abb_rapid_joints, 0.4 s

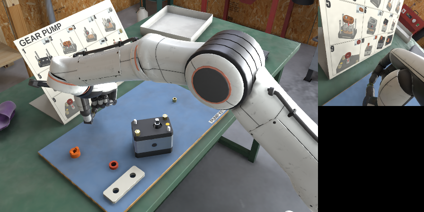R joints -2 47 70 -61 66 74, 804 -91 37, 1 0 -100, 39 -92 0, 0, tips 25 52 154, 26 81 157, 9 62 91, -14 59 81, -31 59 74. Torso joints 505. Base. Camera 199 396 708, 44 -62 -64, -82 -58 0
MoveAbsJ [-2.0,46.8,69.9,-60.6,66.0,73.5], vmax, fine, tool0;
g_MoveTo 0.0;
Set_thumb [24.6,51.6,154.3];
Set_index [26.1,81.2,156.5];
Set_middle [9.3,62.1,90.6];
Set_ring [-14.1,59.1,80.8];
Set_little [-30.7,58.9,73.5];
Set_torso [505.0];
Set_base [0.0,0.0,0.0];

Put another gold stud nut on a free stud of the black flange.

MoveAbsJ [-2.1,30.5,90.0,-61.4,64.2,78.1], vmax, fine, tool0;
Set_thumb [25.3,56.3,152.6];
Set_index [26.9,76.3,154.4];
Set_middle [9.3,64.1,88.6];
Set_ring [-15.1,61.1,78.8];
Set_little [-30.4,59.1,72.7];
Set_base [0.1,0.1,0.0];
